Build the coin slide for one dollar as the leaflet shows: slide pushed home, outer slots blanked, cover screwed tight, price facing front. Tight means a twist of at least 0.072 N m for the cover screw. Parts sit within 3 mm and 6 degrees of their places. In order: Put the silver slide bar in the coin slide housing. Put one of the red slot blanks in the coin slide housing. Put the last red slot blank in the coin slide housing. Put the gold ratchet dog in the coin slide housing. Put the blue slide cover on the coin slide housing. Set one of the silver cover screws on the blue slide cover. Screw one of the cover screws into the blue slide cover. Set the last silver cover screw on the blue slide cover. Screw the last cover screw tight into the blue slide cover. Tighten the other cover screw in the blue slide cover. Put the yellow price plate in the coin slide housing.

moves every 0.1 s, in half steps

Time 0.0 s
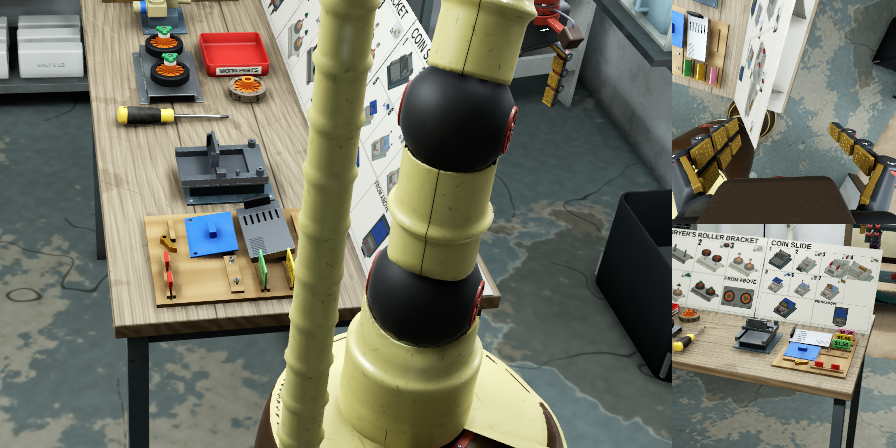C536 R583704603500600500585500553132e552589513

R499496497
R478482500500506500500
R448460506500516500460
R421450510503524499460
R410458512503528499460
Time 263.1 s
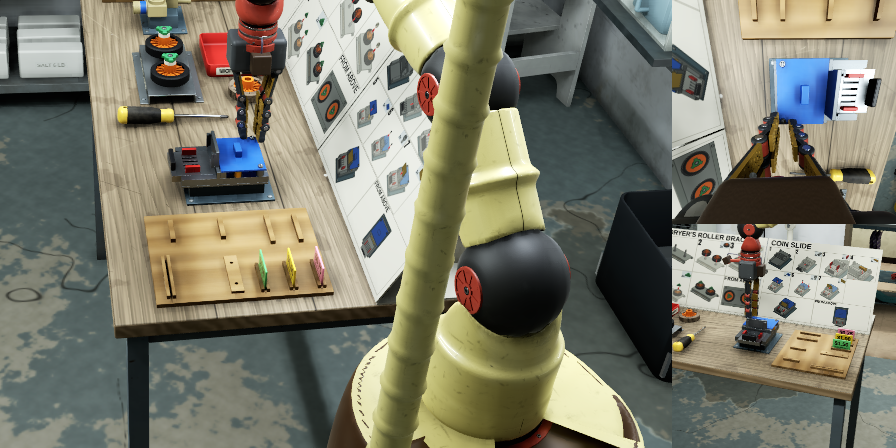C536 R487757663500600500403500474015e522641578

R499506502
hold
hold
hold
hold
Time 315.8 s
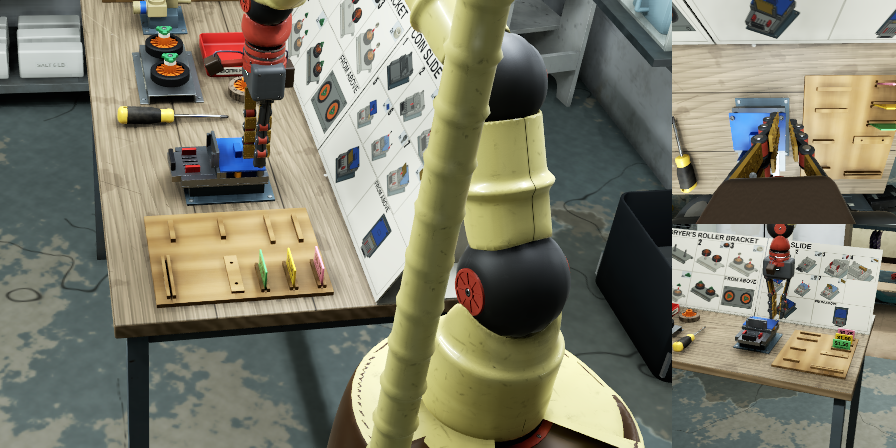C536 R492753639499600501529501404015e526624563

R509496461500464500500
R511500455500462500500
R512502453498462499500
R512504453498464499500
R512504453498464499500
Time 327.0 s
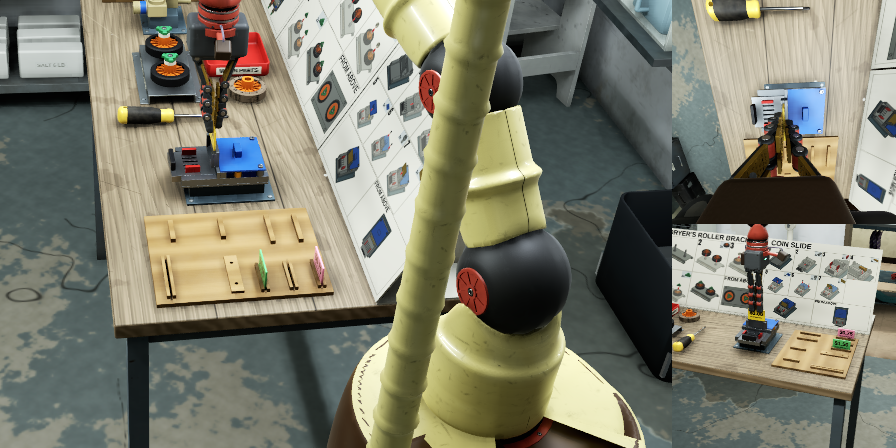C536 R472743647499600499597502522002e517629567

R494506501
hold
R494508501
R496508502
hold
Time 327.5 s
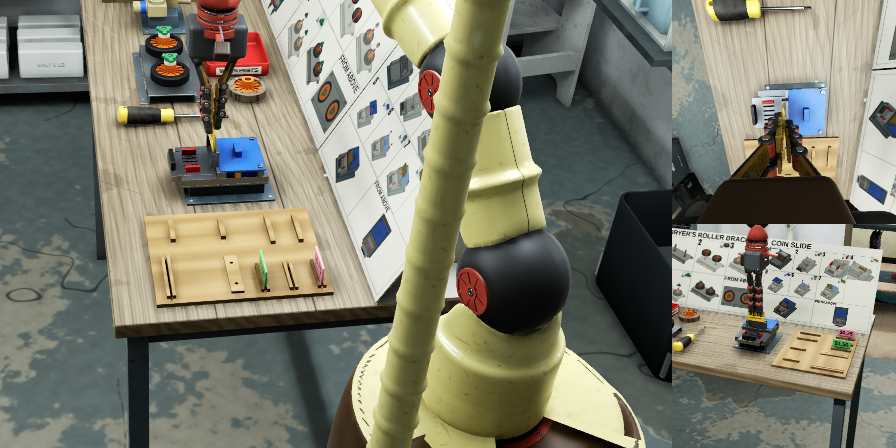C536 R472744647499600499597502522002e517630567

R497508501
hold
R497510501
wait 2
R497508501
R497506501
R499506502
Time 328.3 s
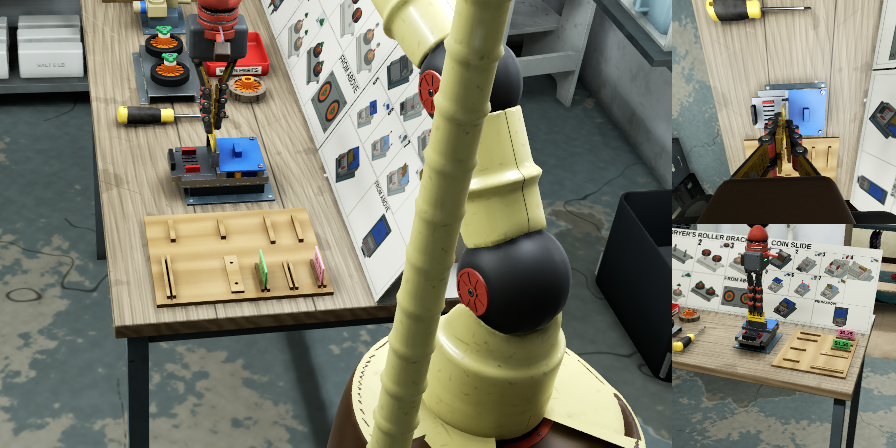C536 R472744647499600499597502522002e517630567

hold
R500506500
hold
hold
hold
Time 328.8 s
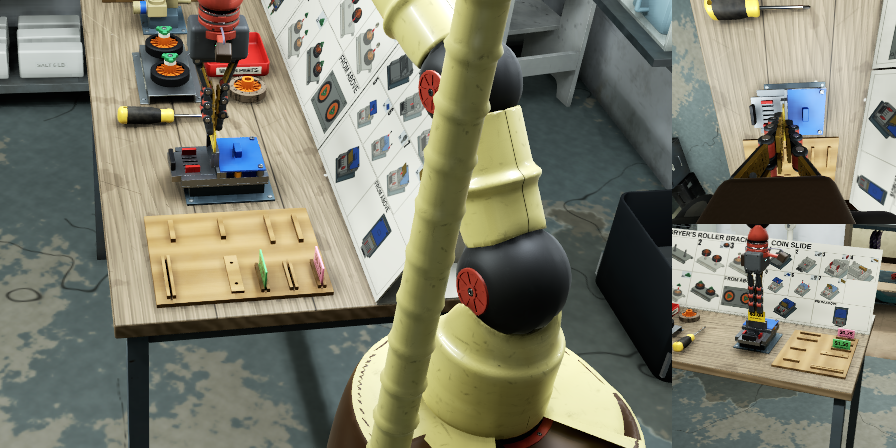C536 R472744647499600499597502522002e517630567

R496502502
hold
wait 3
R497506501
hold
R497506501
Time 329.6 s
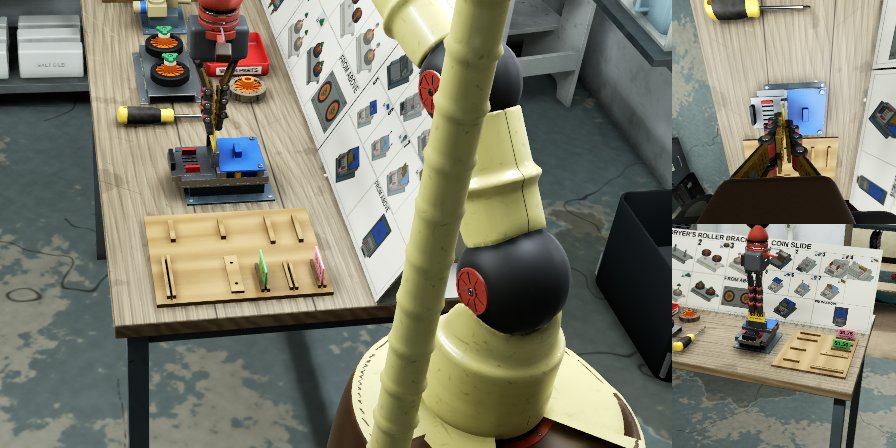C536 R472744647499600499597502522002e517630567

hold
R497506501
R497508501
R497510501
R497512501
R497512501
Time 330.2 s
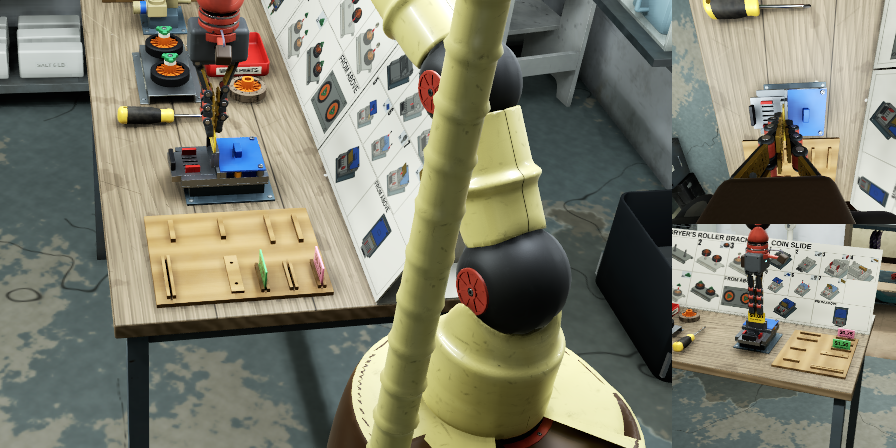C536 R472745647499600499597502522002e517630567

R497512501
R497512501
R497512501
R497510501
R497510501
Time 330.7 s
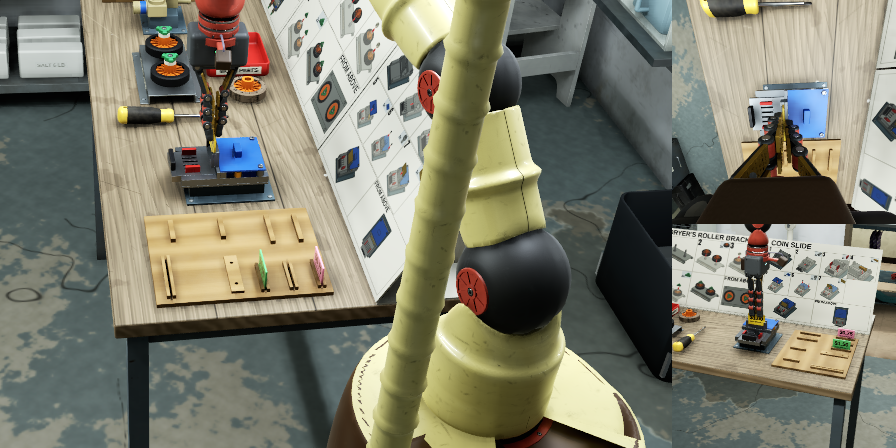C536 R472747647499600499597502522002e517631568

R497510501
R497512501
R497510501
R497508501
hold
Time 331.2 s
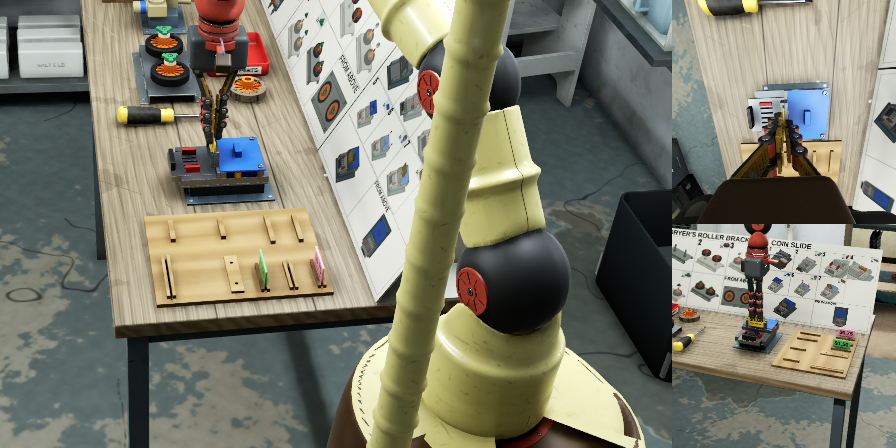C536 R472749647499600499597502522002e516632568

hold
R497506501
R497508501
R496510502
hold
R496508502
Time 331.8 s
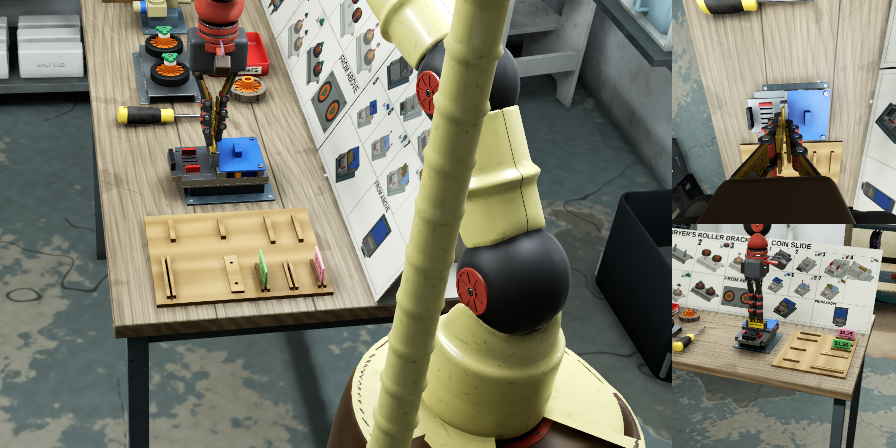C536 R472750647499600499597502522002e516632569

hold
R497508501
R497510501
hold
R496512502
R496514502
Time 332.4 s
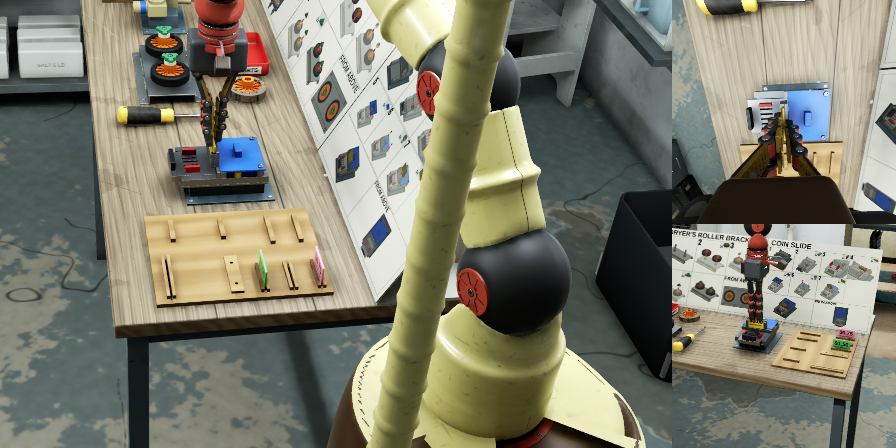C536 R472750647499600499597502522002e516633569

R496516502
hold
hold
R497514501
R497510501
R497508501
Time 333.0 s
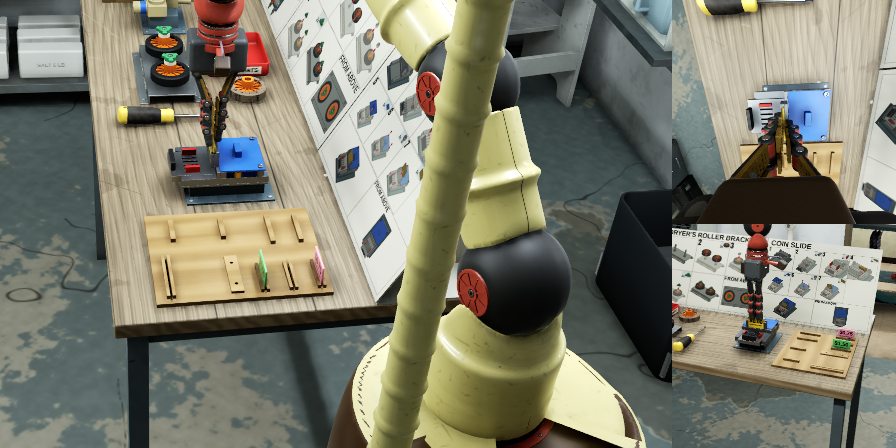C536 R472750647499600499597502522002e516633569

R497506501
R497502501
R497500501
hold
R497500501
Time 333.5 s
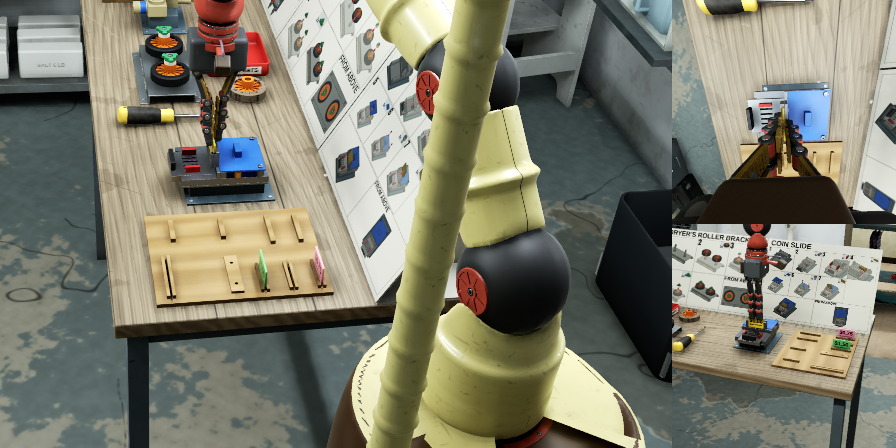C536 R472750647499600499597502522002e516632569

hold
hold
R496506502
R496508502
R497510501
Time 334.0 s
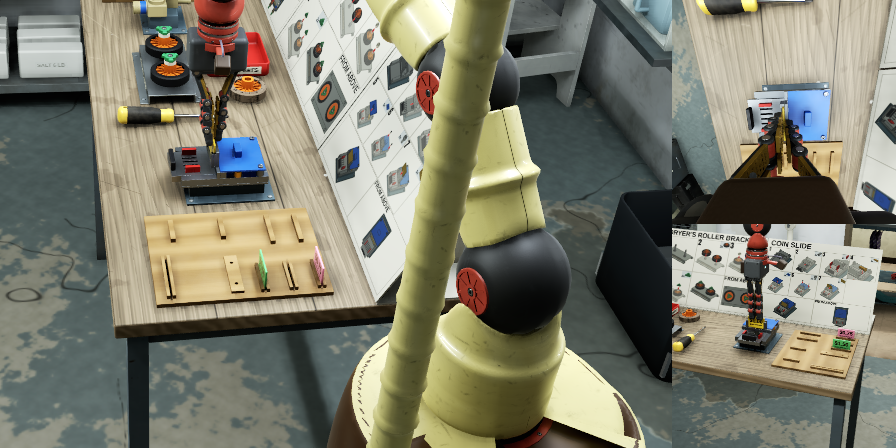C536 R472750647499600499597502522002e516632569

R497510501
R497512501
R496516502
R496518502
R497522501
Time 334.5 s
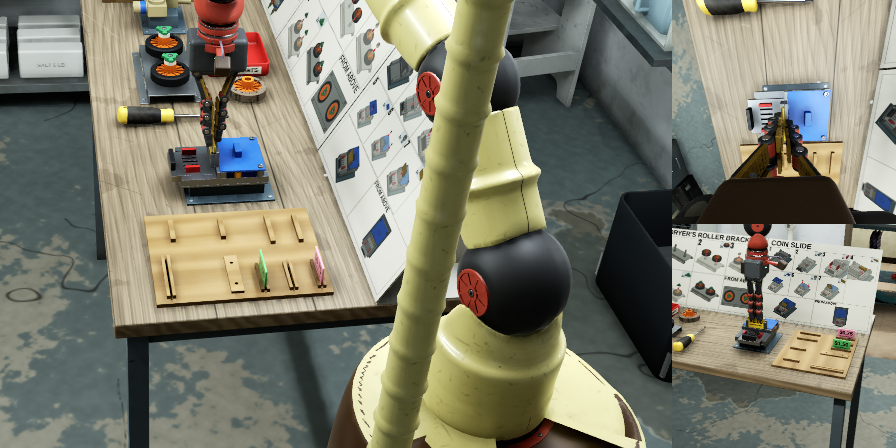C536 R472750647499600499597501522002e516633569

R497526501
R497530501
hold
hold
R497524501
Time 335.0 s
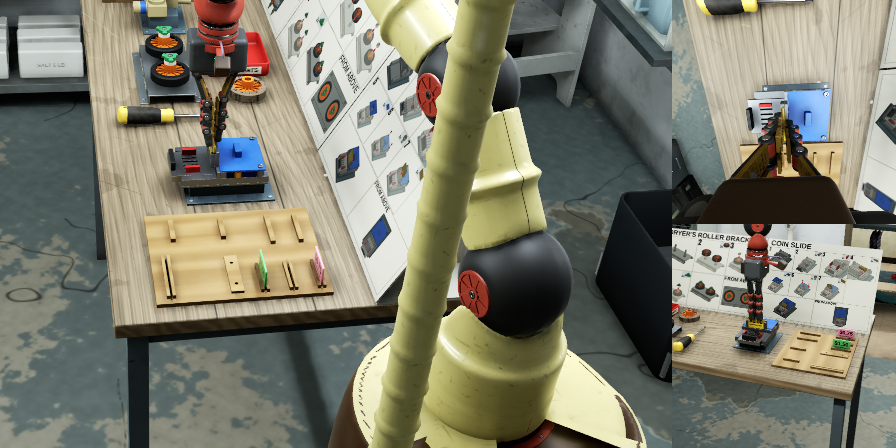C536 R472750647499600499597502522001e516633569

R497518501
R497510501
R499506502
R499504502
R499504502500500500514
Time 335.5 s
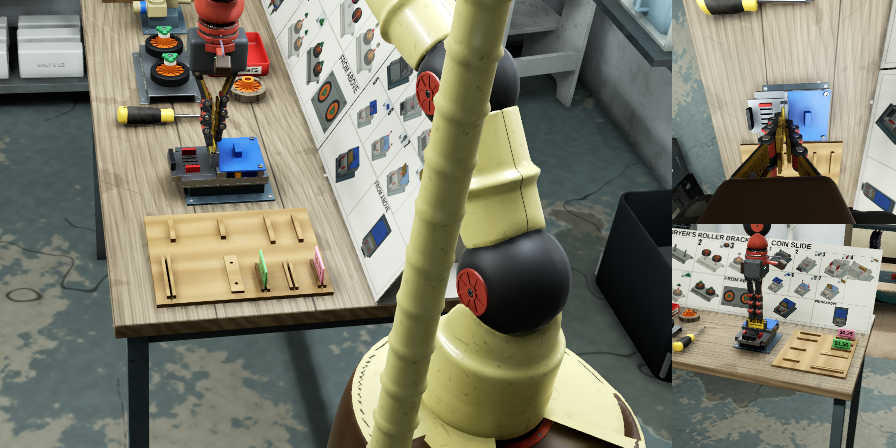C536 R472750647499600499597502522002e516633569

R497504501501500498508
hold
hold
hold
R497504501
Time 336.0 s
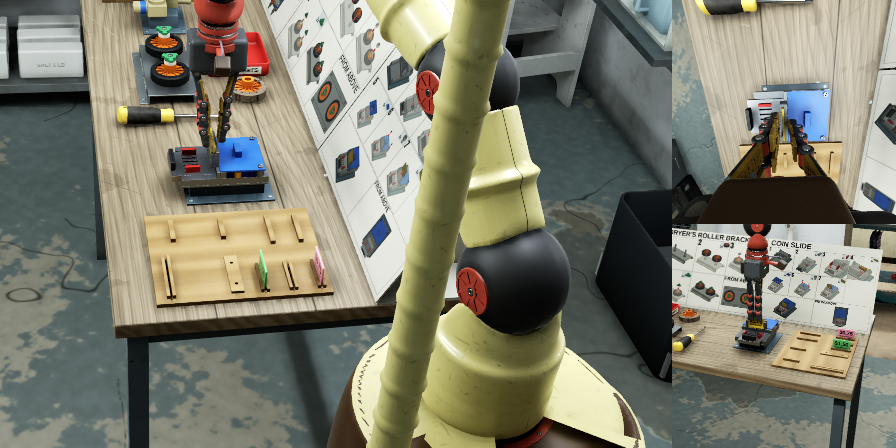C536 R472750647499600499597501522014e516632569

hold
hold
R497498501
R497492501
R497484501
R496478499500500500540
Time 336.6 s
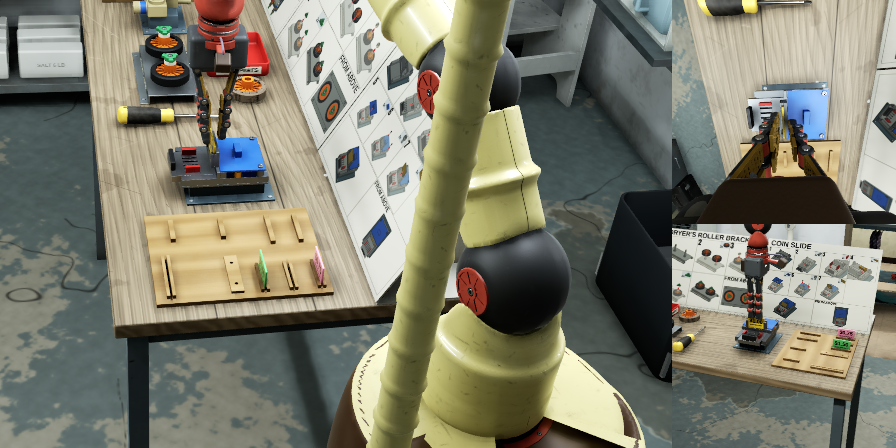C536 R472748647499600499597501522014e516631568

R495470497500500500540
R495462489500500500540
R494458484500500500540
R494458479498500499540
R495466475498500499536
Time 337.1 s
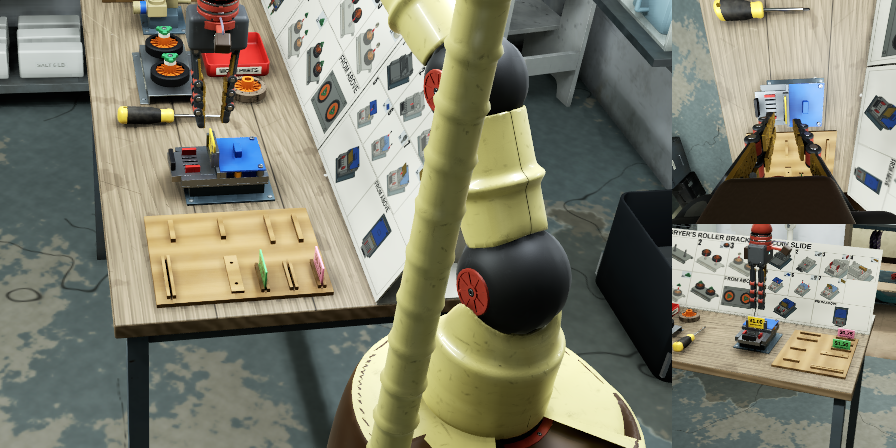C536 R472737644499600500597501522032e518625563

R493472474
R492478468
R489480462
R489478455
R488480449
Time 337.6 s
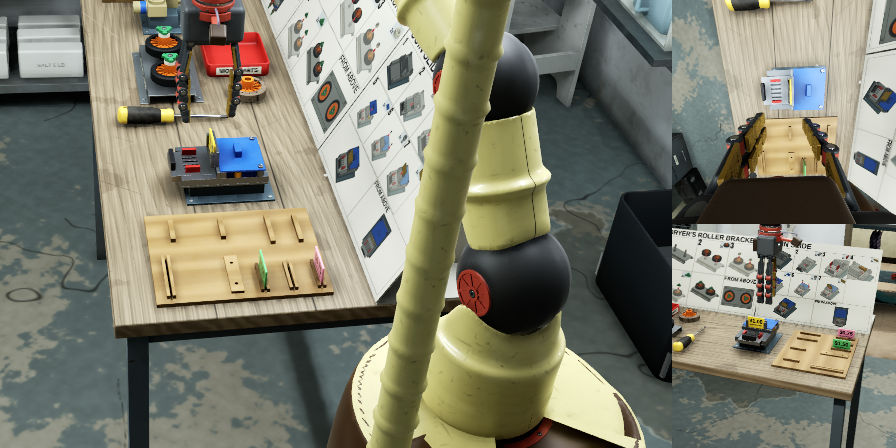C536 R471730634499600500597501522060e520618556

R489482445
R487486441
R487488436
R486492435
R490498457
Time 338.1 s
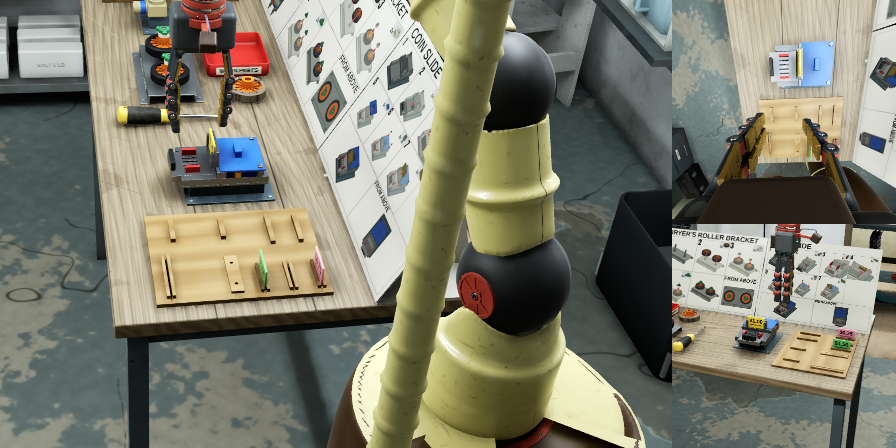C536 R468725618499600500597501522060e521610545

R494502484
hold
hold
hold
hold
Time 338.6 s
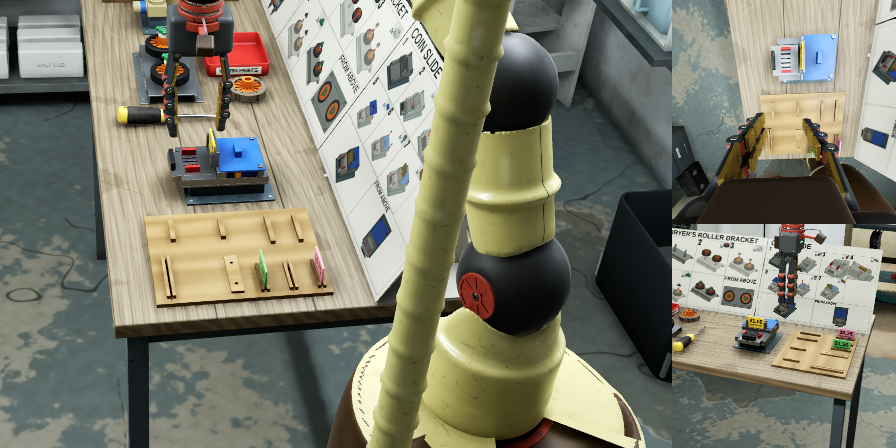C536 R468725616499600499597501522060e522610544

R496500499
hold
hold
hold
hold
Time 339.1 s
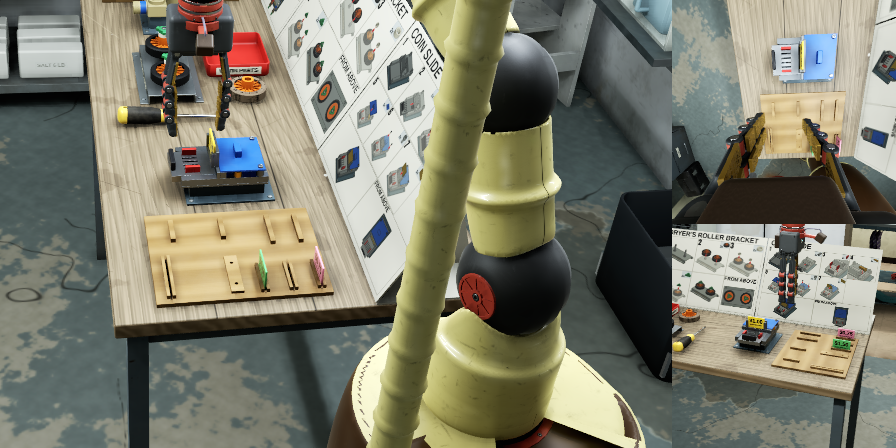C536 R468725616499600499597501522060e522609544

hold
hold
hold
R496504502
hold
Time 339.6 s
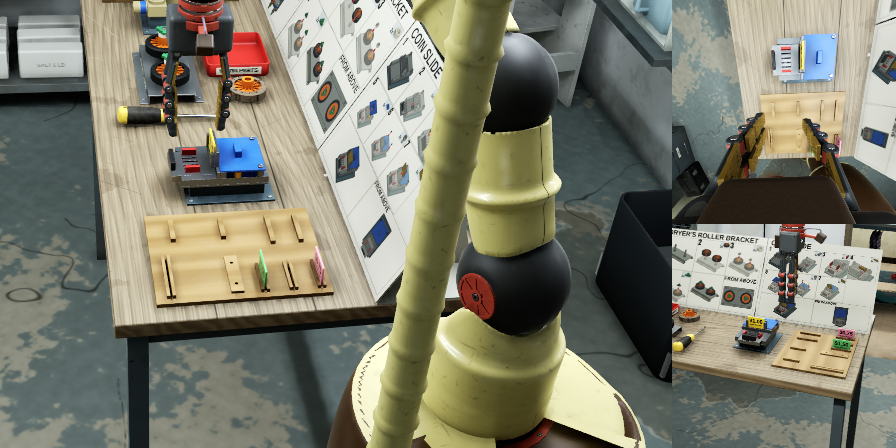C536 R468725616499600499597501522060e522609544

done
